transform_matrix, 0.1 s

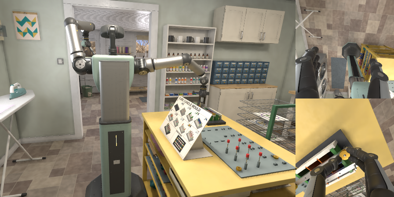R 83 -824 945, 1 -2 -100, 85 -52 2, 15, tips 0 -16 144, 23 13 146, 0 16 146, -23 77 145. L 509 226 1361, 0 0 -100, 0 -100 0, 126, tips 0 76 145, 23 -74 147, 0 -74 147, -23 -74 147. Base. Camera -1349 66 1432, 94 -23 -26, -24 -97 3
right matrix: 0.524 0.852 0.009 0.083 0.852 -0.524 -0.019 -0.824 -0.011 0.018 -1.000 0.945; gripper: 0.015; thumb: 0.000 -0.016 0.144; index: 0.023 0.013 0.146; middle: 0.000 0.016 0.146; ring: -0.023 0.077 0.145
left matrix: 1.000 0.000 0.000 0.509 0.000 -1.000 0.001 0.226 0.000 -0.001 -1.000 1.361; gripper: 0.126; thumb: 0.000 0.076 0.145; index: 0.023 -0.074 0.147; middle: 0.000 -0.074 0.147; ring: -0.023 -0.074 0.147
base: 0.000 0.000 0.000

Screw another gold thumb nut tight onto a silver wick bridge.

right matrix: 0.726 0.687 0.003 0.081 0.687 -0.726 -0.020 -0.822 -0.011 0.017 -1.000 0.946; gripper: 0.000; thumb: 0.000 -0.006 0.140; index: 0.023 0.005 0.143; middle: 0.000 0.005 0.142; ring: -0.023 0.078 0.145
left matrix: 1.000 0.000 0.000 0.508 0.000 -1.000 0.002 0.226 0.000 -0.002 -1.000 1.361
